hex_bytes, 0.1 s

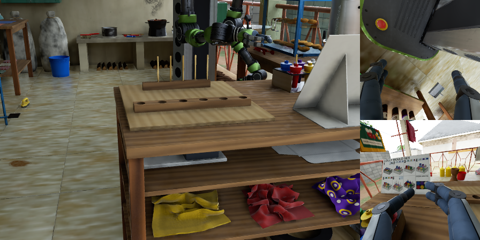R 328 181 1436, 42 6 -91, -91 3 -42, 21, tips 0 -20 145, 12 19 147, -12 19 147. L 349 654 2241, -34 91 23, -76 -41 51, 126, tips 0 75 145, 12 -74 147, -12 -74 146. Base. Camera 1179, 0 33 94, 100 -1 0

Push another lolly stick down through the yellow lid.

81390176A7E18057E9D43800800800800800800800800800800800800800800800000800800800800800800800800800800800800
